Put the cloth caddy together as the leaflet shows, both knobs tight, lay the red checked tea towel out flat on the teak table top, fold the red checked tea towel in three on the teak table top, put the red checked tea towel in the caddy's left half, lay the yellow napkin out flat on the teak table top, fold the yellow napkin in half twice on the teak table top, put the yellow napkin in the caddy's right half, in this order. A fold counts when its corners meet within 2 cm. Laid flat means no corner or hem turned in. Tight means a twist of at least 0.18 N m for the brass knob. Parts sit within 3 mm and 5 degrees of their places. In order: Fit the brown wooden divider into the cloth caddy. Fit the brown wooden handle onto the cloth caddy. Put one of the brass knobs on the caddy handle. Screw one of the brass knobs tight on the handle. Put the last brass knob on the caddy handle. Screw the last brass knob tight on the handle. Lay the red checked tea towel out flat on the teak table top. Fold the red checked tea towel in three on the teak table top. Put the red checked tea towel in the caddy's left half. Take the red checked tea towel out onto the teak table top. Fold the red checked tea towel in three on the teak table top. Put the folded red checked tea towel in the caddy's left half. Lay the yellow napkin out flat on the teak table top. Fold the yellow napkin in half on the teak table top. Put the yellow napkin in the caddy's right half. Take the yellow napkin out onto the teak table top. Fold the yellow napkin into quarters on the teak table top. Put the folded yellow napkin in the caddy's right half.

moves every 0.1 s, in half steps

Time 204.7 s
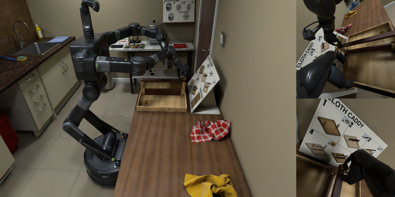C533 R555665581500600501596500474021t514522625i515573626m506543574r490540566l479539560e477615529 L529657625499600503454497589069t515495625i524411625m506411625r490459566l478461560e463603702

Ri500495499
hold
R496498498
Ri500495499
hold
Ri500494500
hold
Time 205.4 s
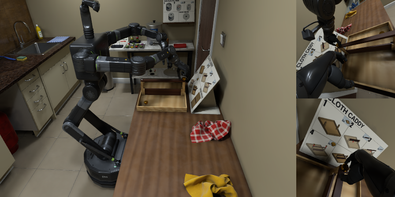C533 R556665582500600501596500474021t514522625i515573626m506543574r490540566l479539560e477615529 L529657626499600503454497589069t515495625i524411625m506411625r490459566l478461560e463603701

Rt501505500i501498500
Rt501506500i501500500
R496498498t500506500
Rt500505500
Rt500505500
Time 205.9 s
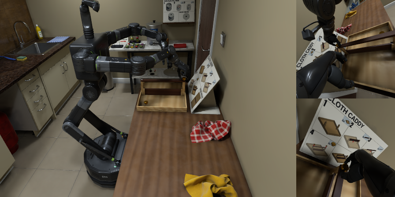C533 R555665582500600501596500474014t515530625i515574626m506543574r490540566l479539560e477615529 L529657626499600503454497589069t515495625i524411625m506411625r490459566l478461560e463603701

Rt500505500
Rt500505500
Rt500501499i500498499
Rt500505498i500493499m500500499l500500499
Rt501509497i501489498m500500497r500500497l500500497
Rt501511497i501487498l501500497
Rm500500497r500500497
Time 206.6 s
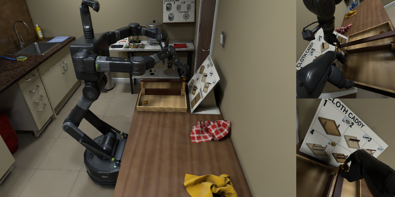C533 R555665582500600501596500473010t515533624i515573625m506543572r490540563l479539557e477615529 L529657626499600503454497589069t515495625i524411625m506411625r490459566l478461560e463603701

Rt501511496i501487497m500500497r500500497l501501498
Rm500500497l501500498
Rt501511496m500500497r500500497l500500498
Rm500500497r500501497l500500498
Rm500500497l500500498
